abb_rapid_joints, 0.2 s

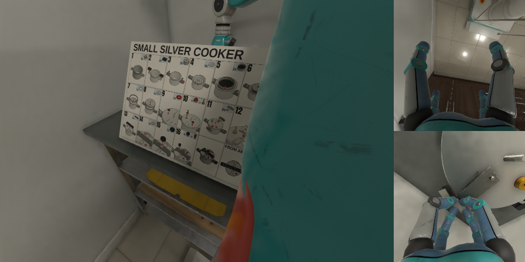R joints 36 95 -55 70 105 -73 -20, 360 -691 148, 0 1 -100, 100 7 0, 18, tips 0 -15 122, 10 0 123, 0 17 122, -10 0 123. L joints 61 81 -70 139 -98 79 -48, 301 298 154, 0 0 -100, -50 -87 0, 126, tips 0 73 123, 73 0 123, 0 -73 123, -73 0 123. Torso joints 508. Base. Head -60 38. Camera 119 -75 295, 39 -68 -62, -87 -50 0
T_ROB_R: MoveAbsJ [36.4,95.1,-55.3,69.8,104.9,-73.1,-20.3], vmax, fine, tool0;
T_ROB_R: g_MoveTo 18.5;
T_ROB_R: Set_thumb [0.0,-15.3,122.2];
T_ROB_R: Set_index [9.8,0.0,122.9];
T_ROB_R: Set_middle [0.0,16.5,122.1];
T_ROB_R: Set_ring [-10.2,0.0,123.1];
T_ROB_L: MoveAbsJ [61.4,81.2,-70.1,139.0,-98.0,78.7,-47.9], vmax, fine, tool0;
T_ROB_L: g_MoveTo 126.1;
T_ROB_L: Set_thumb [0.0,72.7,123.1];
T_ROB_L: Set_index [72.8,0.0,123.1];
T_ROB_L: Set_middle [0.0,-72.8,123.1];
T_ROB_L: Set_ring [-72.8,0.0,123.1];
Set_torso [508.4];
Set_base [0.0,0.0,0.0];
Set_head [-59.9,38.0];

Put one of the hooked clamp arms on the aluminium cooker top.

T_ROB_R: MoveAbsJ [36.2,95.0,-55.3,69.7,104.9,-73.0,-20.3], vmax, fine, tool0;
T_ROB_R: g_MoveTo 3.7;
T_ROB_R: Set_thumb [1.0,-2.3,115.2];
T_ROB_R: Set_index [-6.3,0.0,113.8];
T_ROB_R: Set_middle [4.0,-2.5,112.1];
T_ROB_R: Set_ring [7.8,0.0,112.1];
Set_head [-59.8,38.0];
